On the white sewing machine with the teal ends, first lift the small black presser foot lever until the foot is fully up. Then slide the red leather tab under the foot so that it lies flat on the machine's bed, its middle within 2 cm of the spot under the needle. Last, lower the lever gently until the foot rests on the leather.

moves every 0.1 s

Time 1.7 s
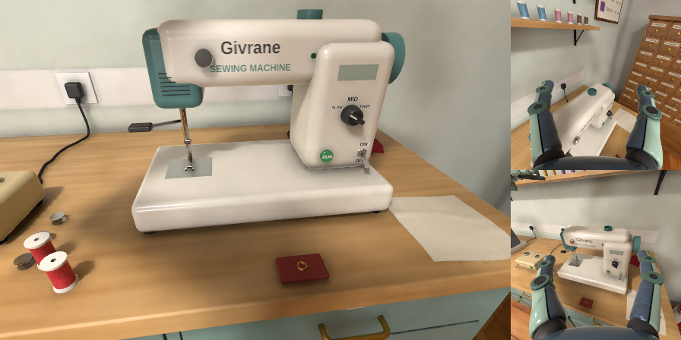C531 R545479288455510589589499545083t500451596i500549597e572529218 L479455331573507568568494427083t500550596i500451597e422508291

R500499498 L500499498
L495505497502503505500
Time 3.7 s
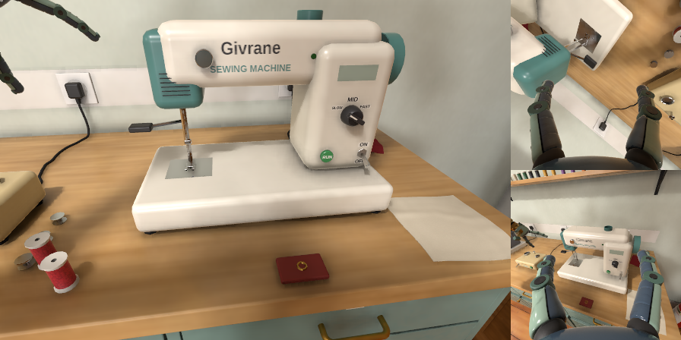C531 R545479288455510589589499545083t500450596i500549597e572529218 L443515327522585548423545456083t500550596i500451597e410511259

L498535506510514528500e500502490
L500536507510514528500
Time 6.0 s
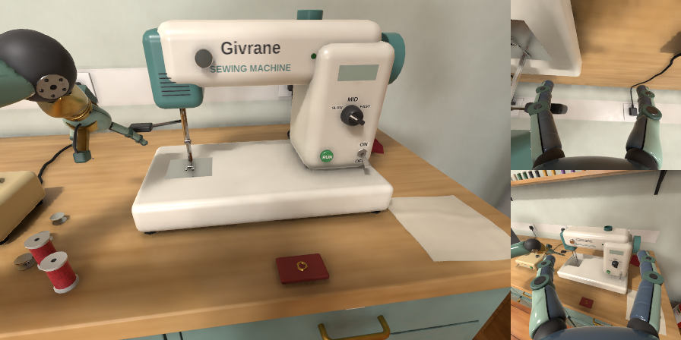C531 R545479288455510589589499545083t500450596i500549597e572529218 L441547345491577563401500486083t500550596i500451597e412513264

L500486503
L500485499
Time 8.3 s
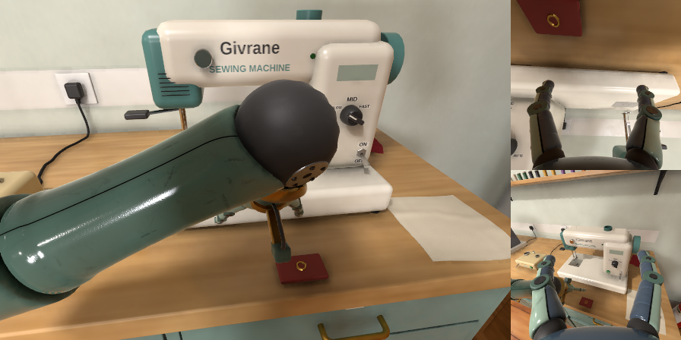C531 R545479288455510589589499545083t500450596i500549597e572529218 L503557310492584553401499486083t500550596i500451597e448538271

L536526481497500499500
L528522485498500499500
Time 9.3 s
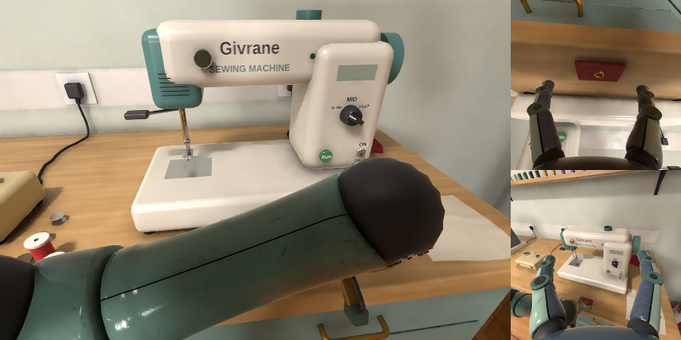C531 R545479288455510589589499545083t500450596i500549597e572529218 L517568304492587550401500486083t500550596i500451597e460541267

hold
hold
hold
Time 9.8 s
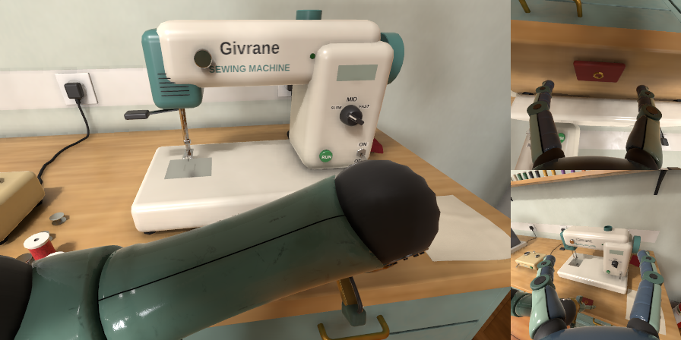C531 R545479288455510589589499545083t500450596i500549597e572529218 L516569304492587550401500486083t500550596i500451597e459541267

L496517502
L497515502
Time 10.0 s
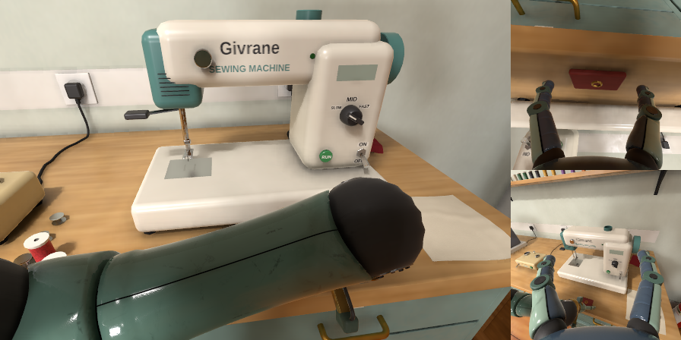C531 R545479288455510589589499545083t500450596i500549597e572529218 L516573305492587550401500485083t500550596i500451597e458541267

L498510501
hold
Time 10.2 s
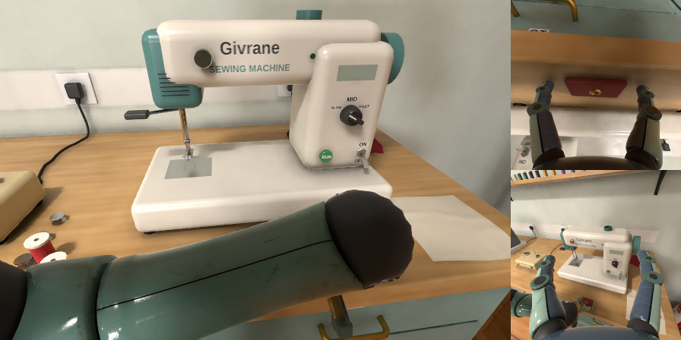C531 R545479288455510589589499545083t500450596i500549597e572529218 L515575305492587550401500486083t500550596i500451597e458541266

hold
hold
Lt500491500i500512500
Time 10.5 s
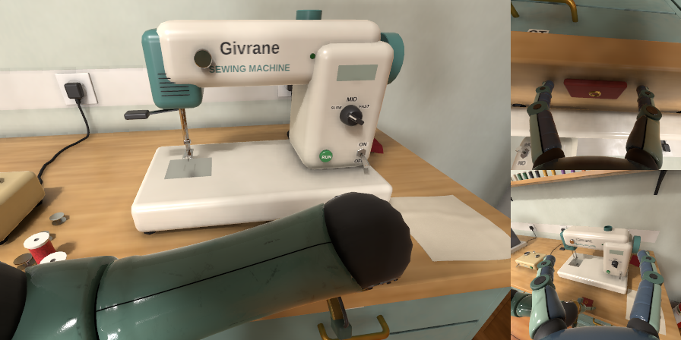C531 R545479288455510589589499545083t500450596i500549597e572529218 L515576305492587550401500486083t500550596i500451597e458541266

Lt500488500
Lt500489500i500511500
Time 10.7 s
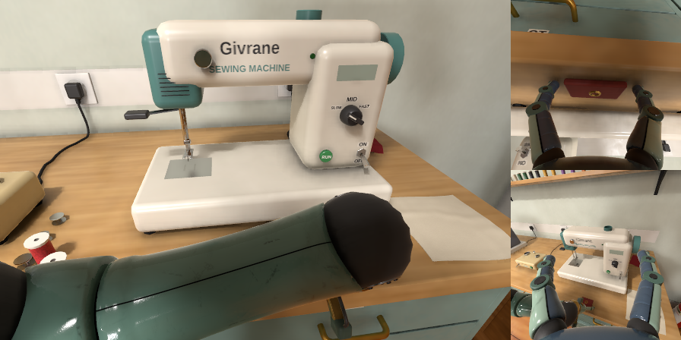C531 R545479288455510589589499545083t500450596i500549597e572529218 L515576305493587550401500486072t500542597i500459597e458541266

Lt500491500i500504500
Lt500494500i500505500
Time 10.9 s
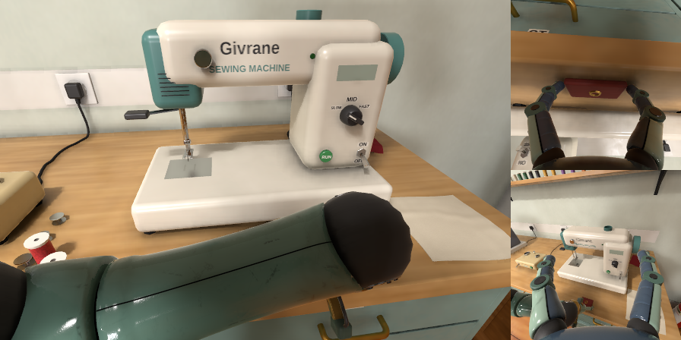C531 R545479288455510589589499545083t500450596i500549597e572529218 L515575305493587550401500486064t500537597i500462597e458541266

Lt500497500i500501500
Lt500499501i500513500
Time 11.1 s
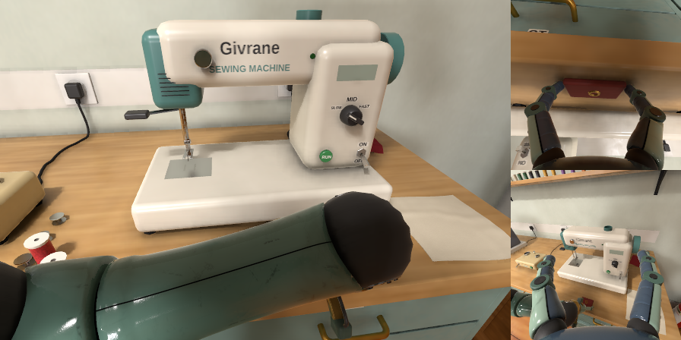C531 R545479288455510589589499545083t500450596i500549597e572529218 L515576305492587550401500486062t500536597i500462597e458541266

Lt500492501i500524499
Lt500486501i500530497
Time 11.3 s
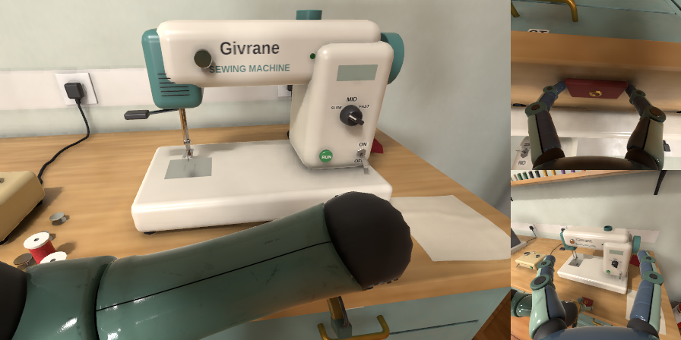C531 R545479288455510589589499545083t500450596i500549597e572529218 L515575305493587550401500486061t500538597i500466597e458541266

Lt500483500i500525497
Lt500478498i500527495
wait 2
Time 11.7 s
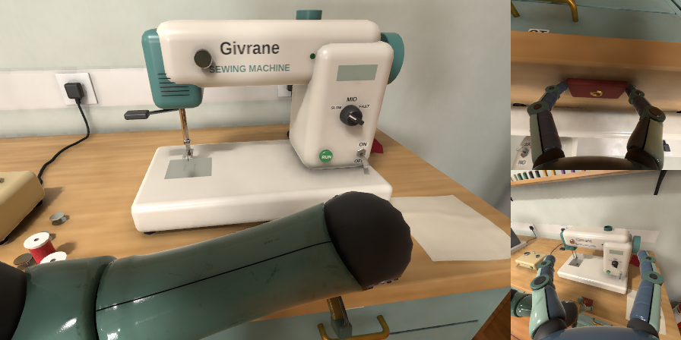C531 R545479288455510589589499545083t500450596i500549597e572529218 L515575305493587550401500486059t500536597i500466597e458541266

Lt500481499
L498496500
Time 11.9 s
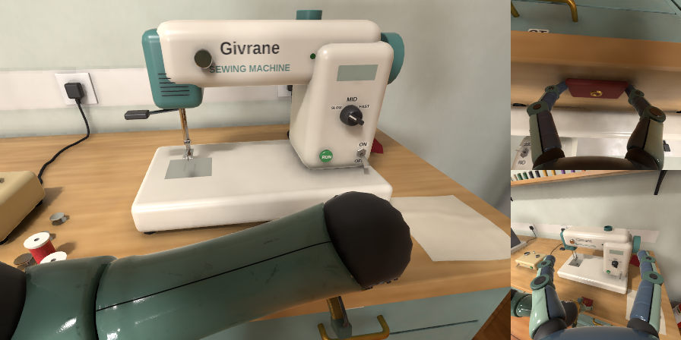C531 R545479288455510589589499545083t500450596i500549597e572529218 L515575305493587550401500486059t500537597i500466597e458541266

L496489502
L490480506
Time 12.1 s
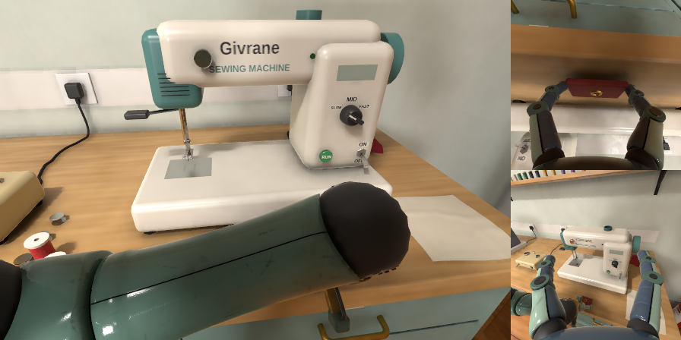C531 R545479288455510589589499545083t500450596i500549597e572529218 L514572306493587549401500486059t500537597i500466597e457541267

L482473510
L476470514
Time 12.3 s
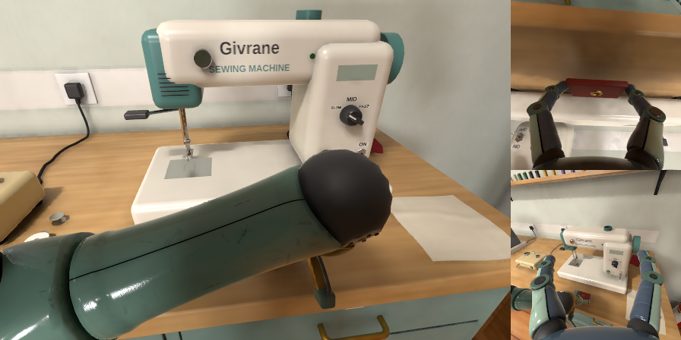C531 R545479288455510589589499545083t500450596i500549597e572529218 L510567308493587550401500486059t500537597i500466597e454540268

L472469517501500500500
L467474519
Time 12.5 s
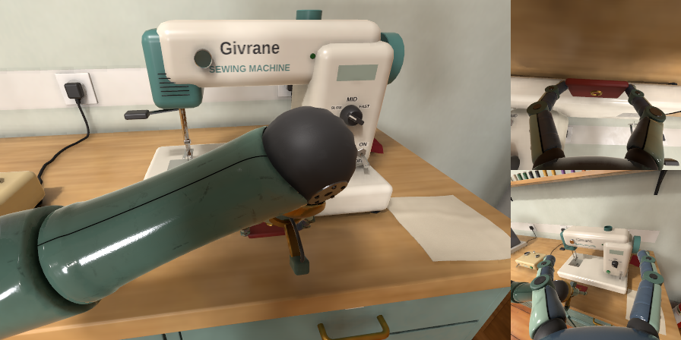C531 R545479288455510589589499545083t500450596i500549597e572529218 L504560312493586550401500486059t500537597i500466597e450538271

L462483522501500500500
L459491524
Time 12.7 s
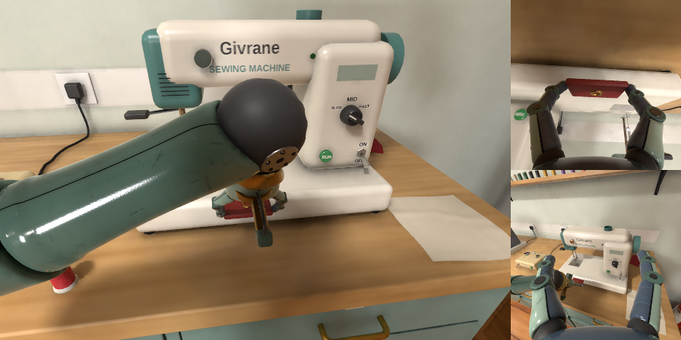C531 R545479288455510589589499545083t500450596i500549597e572529218 L495557317493586551401500486059t500537597i500466597e443535273

L458497525
L459500525501500500500
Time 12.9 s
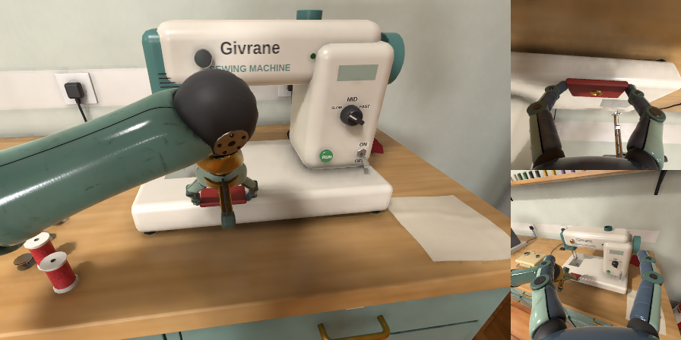C531 R545479288455510589589499545083t500450596i500549597e572529218 L486557323493586551401500486059t500537597i500466597e435531273

L460501524
L466501520
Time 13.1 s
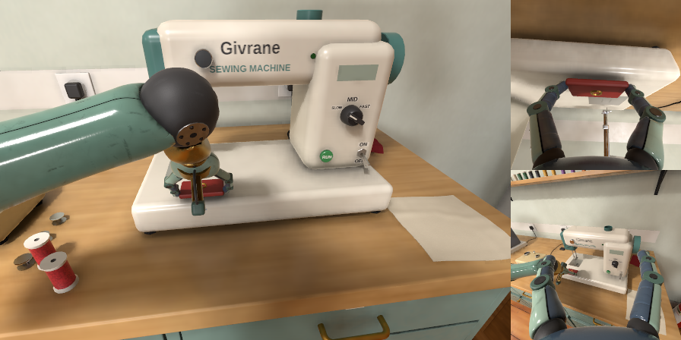C531 R545479288455510589589499545083t500450596i500549597e572529218 L478558328493586551401500486059t500537597i500466597e429527274

L474501515
L484500508
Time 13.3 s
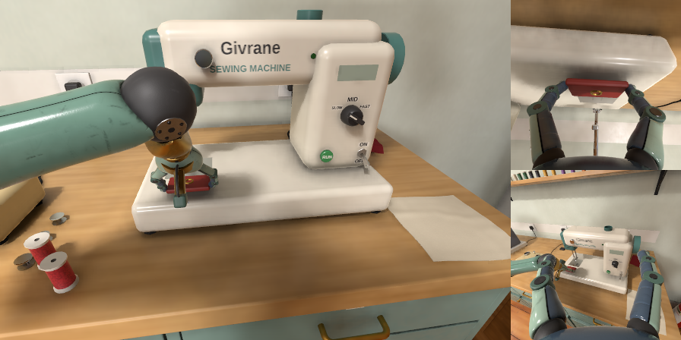C531 R545479288455510589589499545083t500450596i500549597e572529218 L473558331493586551401500486059t500537597i500466597e425524273

hold
L499499500
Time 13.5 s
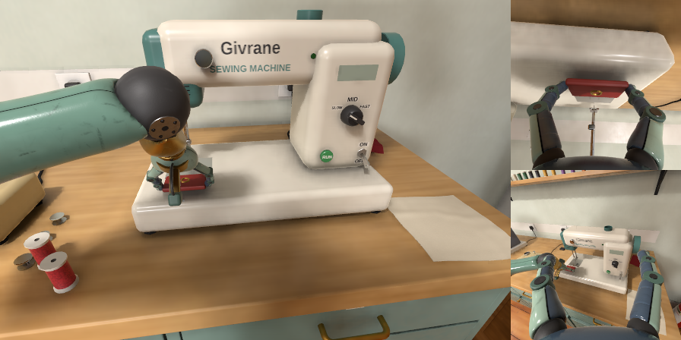C531 R545479288455510589589499545083t500450596i500549597e572529218 L473558331493586551401500486059t500537597i500466597e424523273

hold
hold
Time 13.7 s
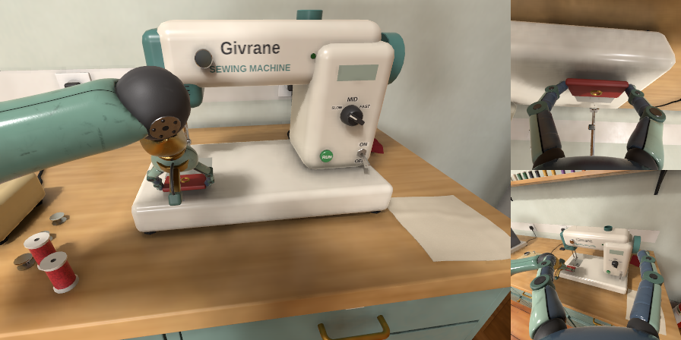C531 R545479288455510589589499545083t500450596i500549597e572529218 L473558331493586551401500486059t500537597i500466597e424523273

L500499498501500500500
L500500500
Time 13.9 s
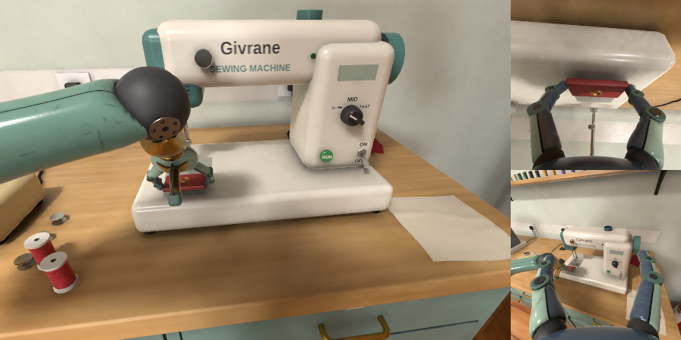C531 R545479288455510589589499545083t500450596i500549597e572529218 L473558331493585552401500486059t500537597i500466597e424523273

L499502509
L498504518
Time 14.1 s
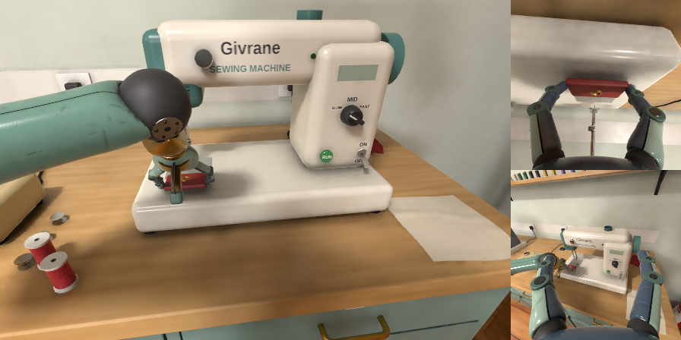C531 R545479288455510589589499545083t500450596i500549597e572529218 L472559334493585552401500486059t500537597i500466597e424523274

L497504523
L497504523
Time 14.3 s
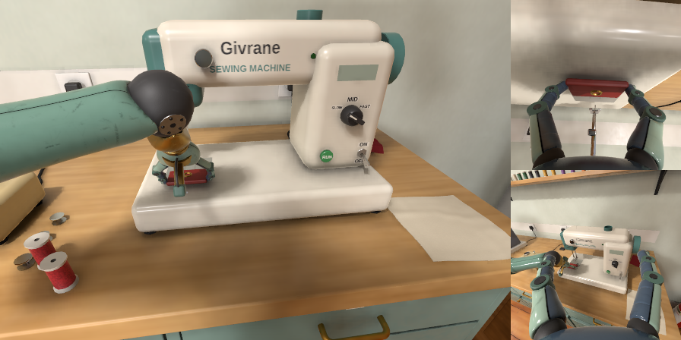C531 R545479288455510589589499545083t500450596i500549597e572529218 L472560339493585552401500486059t500537597i500466597e425523276

L497502522
L497501519
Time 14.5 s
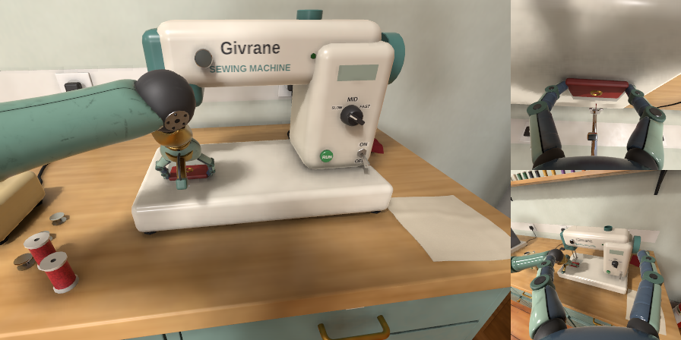C531 R545479288455510589589499545083t500450596i500549597e572529218 L471560344493585552401500486059t500537597i500466597e427523279

L498500517
L498500514t500480498i500528495
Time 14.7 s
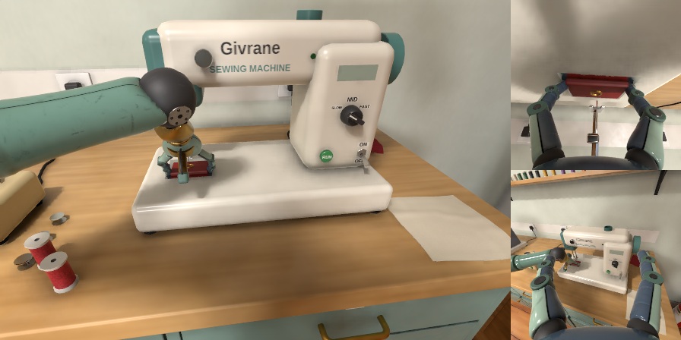C531 R545479288455510589589499545083t500450596i500549597e572529218 L471560348493585552401500486059t500537597i500466597e428523281

L498500508
L499500502
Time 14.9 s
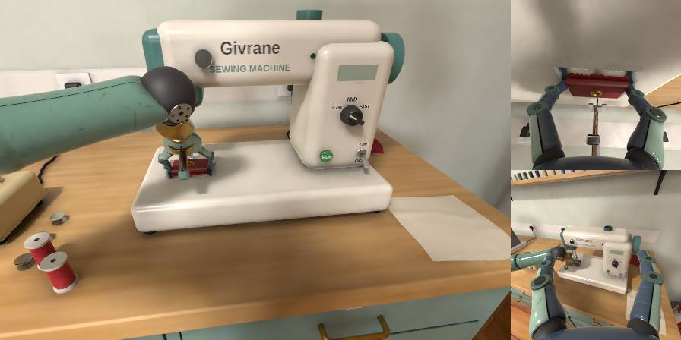C531 R545479288455510589589499545083t500450596i500549597e572529218 L470560349493585552401500486059t500536597i500466597e429522282

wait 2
Lt500486500i500522498
L500500498t500495500i500508500
L500500497t500501500i500499500
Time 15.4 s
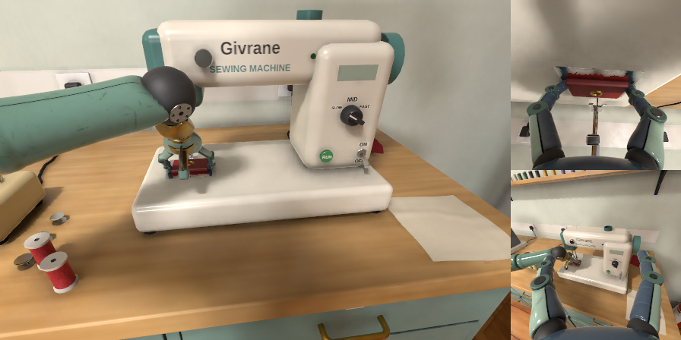C531 R545479288455510589589499545083t500450596i500549597e572529218 L470560349493585552401500486060t500537597i500466597e429522282

L500500496t500503500i500497500
L501498492t500505500i500495500
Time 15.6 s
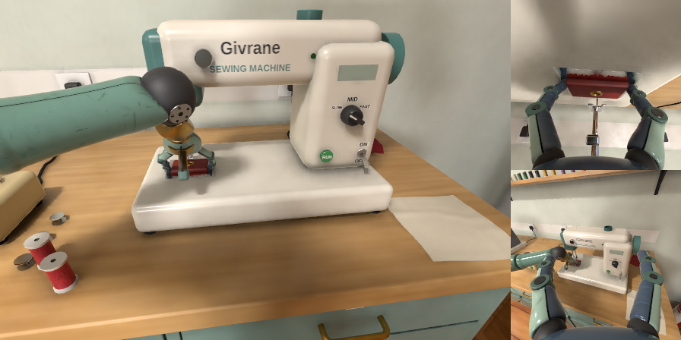C531 R545479288455510589589499545083t500450596i500549597e572529218 L470561349493585552401500486063t500539596i500464597e428522282

L502495486t500513499i500485499
L501489479t500511499
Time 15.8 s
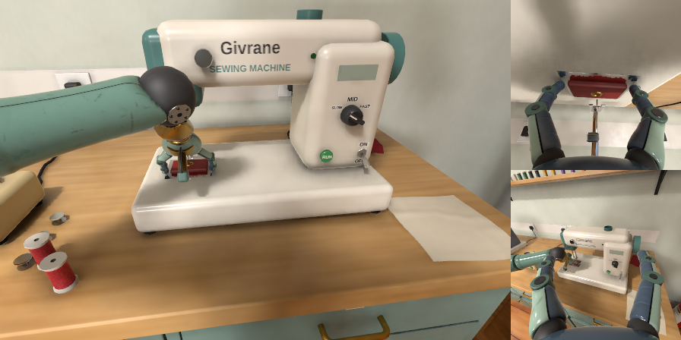C531 R545479288455510589589499545083t500450596i500549597e572529218 L471560346493585552401500486073t500544596i500460597e428522281

L497483474t500506500i500491500e489498488
L486475478
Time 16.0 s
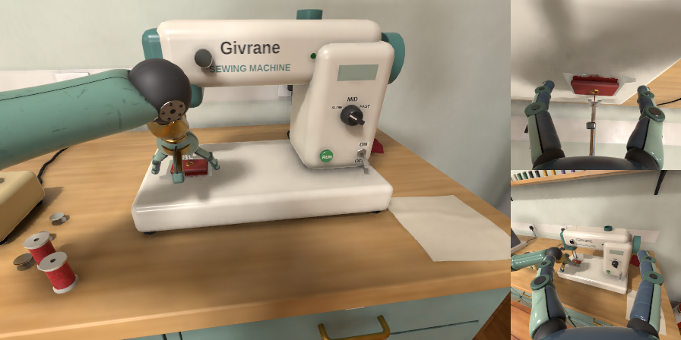C531 R545479288455510589589499545083t500450596i500549597e572529218 L470557341493585552401500486083t500551596i500450596e425522278

L474467486501500501500
L467463493
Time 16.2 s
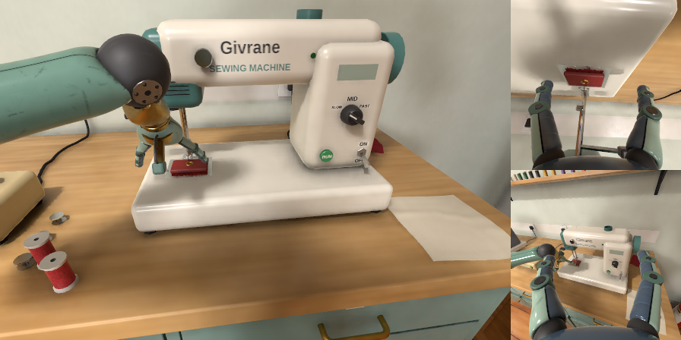C531 R545479288455510589589499545083t500450596i500549597e572528218 L465550338492585552401500486083t500550596i500450597e420518276

L464463496501500500500
L463464499502500500500
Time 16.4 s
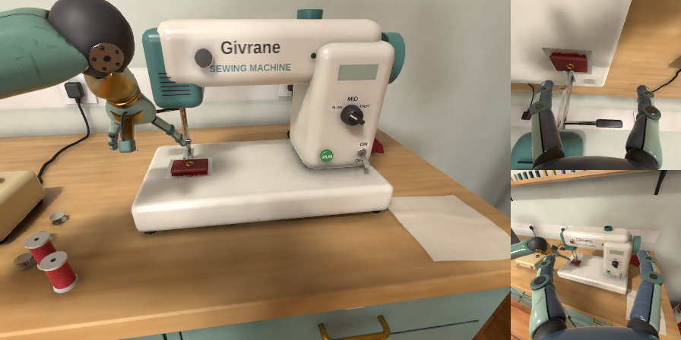C531 R545479288455510589589499545083t500450596i500549597e572528218 L458542337492585553401500486083t500550596i500450597e414513272

L464467502
L468476511502500500500
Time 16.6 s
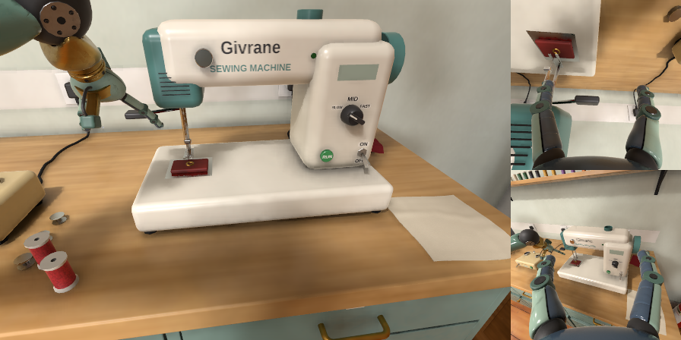C531 R545479288455510589589499545083t500450596i500549597e572528218 L450535338492584554401500486083t500550596i500450597e411510269

L473487519
L480494520
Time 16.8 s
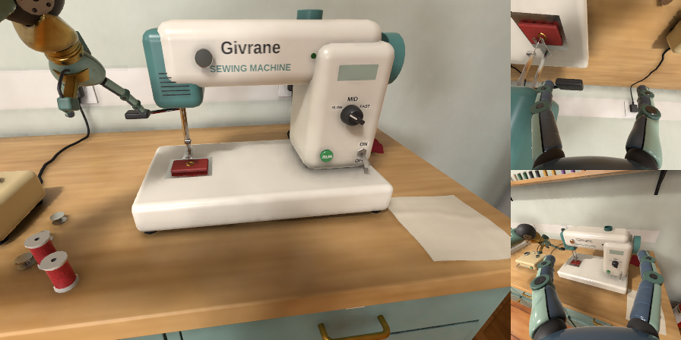C531 R545479288455510589589499545083t500450596i500549597e572528218 L444532342493583555401500486083t500550596i500451597e411509269

L487498516
L493499508
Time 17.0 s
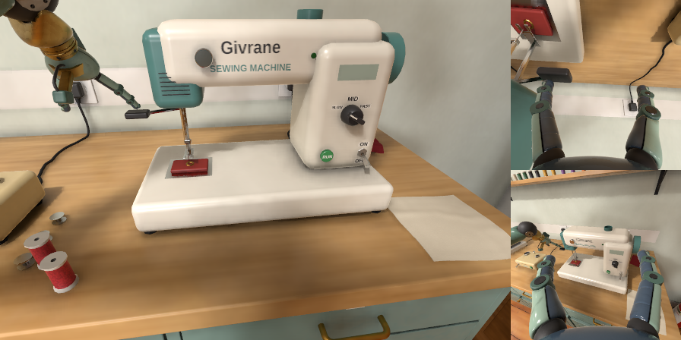C531 R545479289455510589589499545083t500450596i500549597e572528218 L441532346493583555401500486083t500550596i500451597e411508270

L498499502501500501500
hold
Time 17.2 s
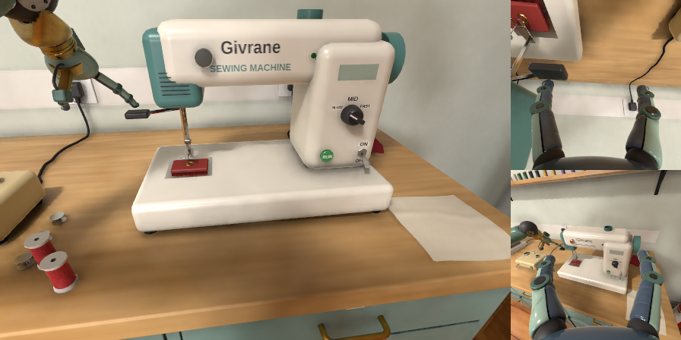C531 R545479288455510589589499545083t500450596i500549597e573528218 L440532347492583555401500486083t500550596i500451597e411508270

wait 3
L501499498
hold
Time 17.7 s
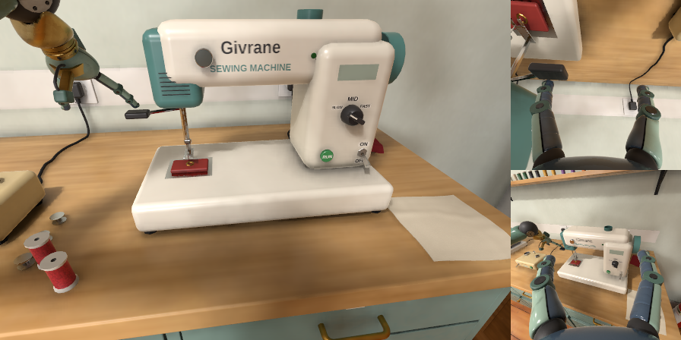C531 R545479288455510589589499545083t500450596i500549597e572528218 L440532347492583555401500486083t500550596i500451597e411508270

L501499498
hold
hold
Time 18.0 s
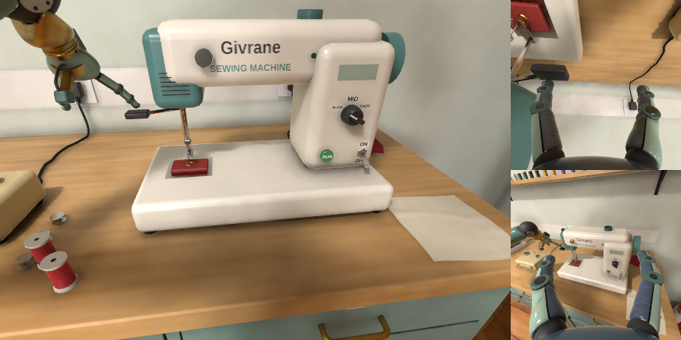C531 R545479288455510589589499545083t500450596i500549597e572528218 L441532347492583555401500486083t500550596i500451597e411508270

L500502498
L500504497
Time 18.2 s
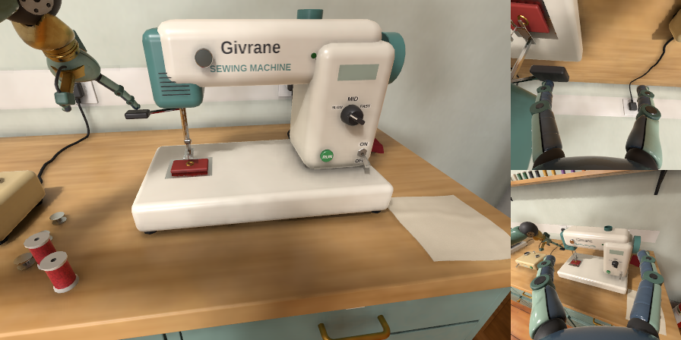C531 R545479288455510589589499545083t500450596i500549597e572528218 L440533346492583555401500486083t500550596i500451597e411508270

L500505498
L501505499
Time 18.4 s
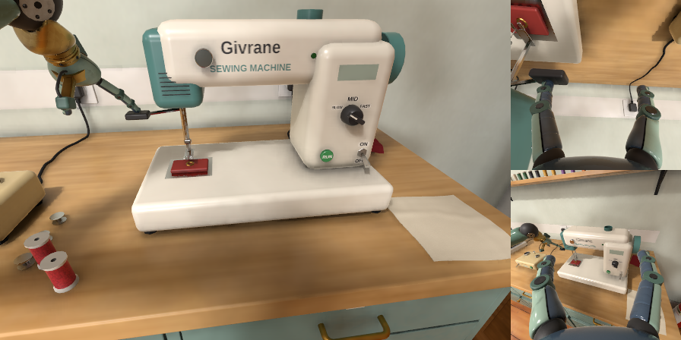C531 R545479288455510589589499545083t500450596i500549597e572528218 L440534346492583555401500486083t500550596i500450597e411509270

L501505499
L500505498
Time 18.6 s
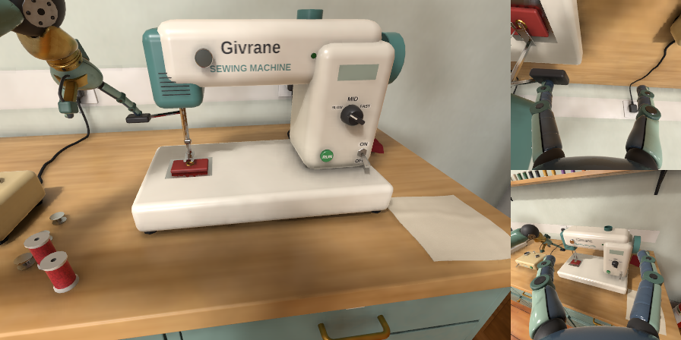C531 R545479288455510589589499545083t500450596i500549597e573528218 L441535346492583555401500486083t500550596i500450597e411509270

L500504498
L500503499
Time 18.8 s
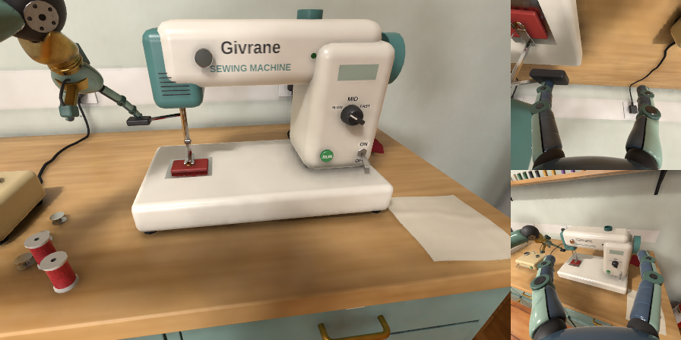C531 R545479288455510589589499545083t500450596i500549597e572528218 L441536346492583555401500486083t500550596i500450597e411509269

L500502499i500501500
L500502499
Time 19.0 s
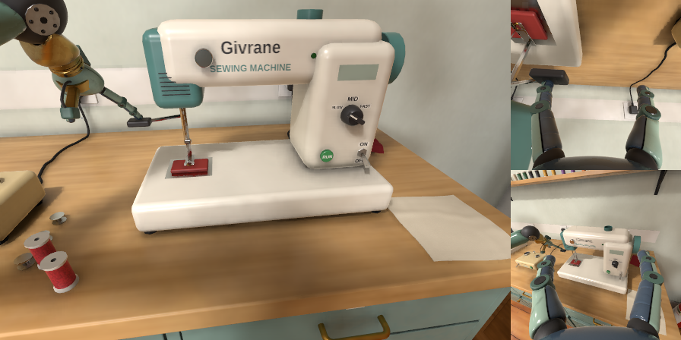C531 R545479288455510589589499545083t500450596i500549597e572528218 L441537346492583555401500486083t500550596i500450597e411510269

L500502498
L500501498i500501500
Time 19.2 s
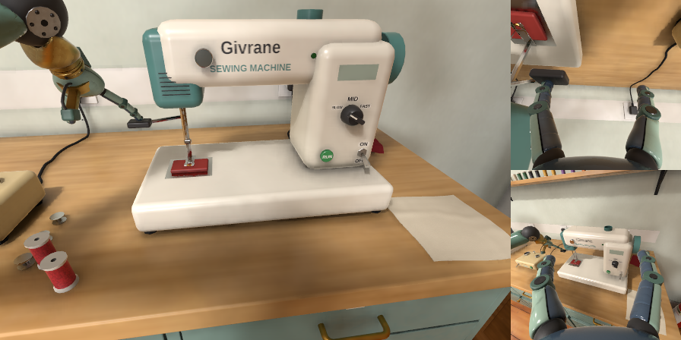C531 R545479288455510589589499545083t500450596i500549597e572528218 L441537346492583555401500486083t500550596i500450596e411510269

hold
hold
L500489496501500500500
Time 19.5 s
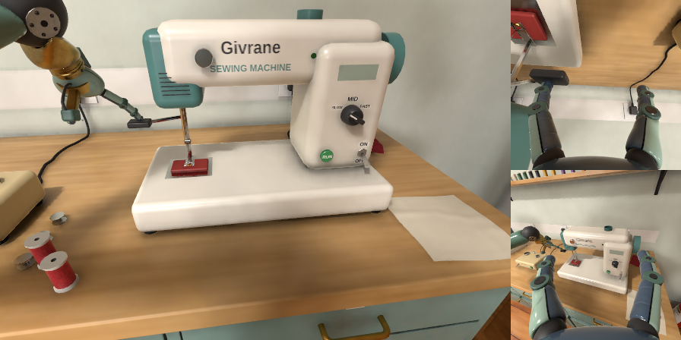C531 R545479288455510589589499545083t500450596i500549597e572528218 L441537346492583555401500486083t500550596i500450596e411510269

L501478491503500501500
L504479475508500502500
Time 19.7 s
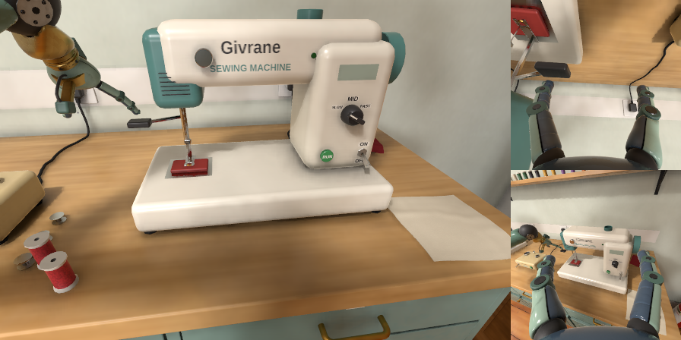C531 R545479288455510589589499545083t500450596i500549597e572528218 L441533345492582557401500486083t500550596i500451597e411509268

L506486461513500502500
L505492462513500501500
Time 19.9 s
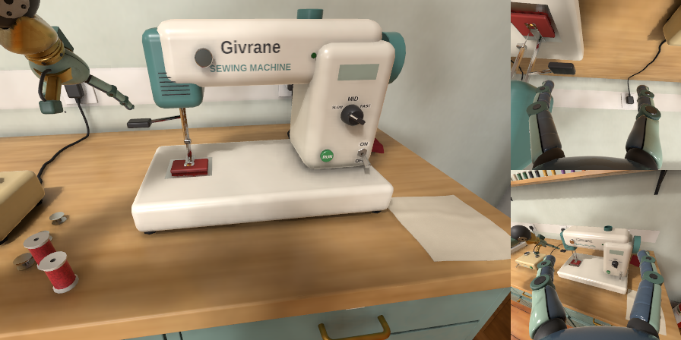C531 R545479288455510589589499545083t500450596i500549597e572528218 L442530337491576564401500486083t500550596i500451597e410512259

L504495472510500501500
L502497485506500501500
